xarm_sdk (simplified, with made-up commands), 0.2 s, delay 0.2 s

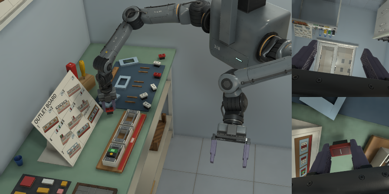R 484 -468 52, 0 -1 -100, -91 42 0, 42. L 511 431 420, 66 56 -50, -64 77 0, 94. Base. Camera 1185 1031 1403, -42 -66 -62, -82 57 -7
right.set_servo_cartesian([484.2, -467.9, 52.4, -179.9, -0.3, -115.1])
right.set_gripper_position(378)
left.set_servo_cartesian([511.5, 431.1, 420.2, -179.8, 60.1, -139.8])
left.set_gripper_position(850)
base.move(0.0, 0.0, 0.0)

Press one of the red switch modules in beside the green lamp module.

right.set_servo_cartesian([484.3, -467.1, 71.4, -180.0, -0.3, -115.1])
right.set_gripper_position(289)
left.set_servo_cartesian([511.5, 430.9, 420.1, -179.8, 60.1, -139.8])
base.move(-0.1, 0.0, 0.0)
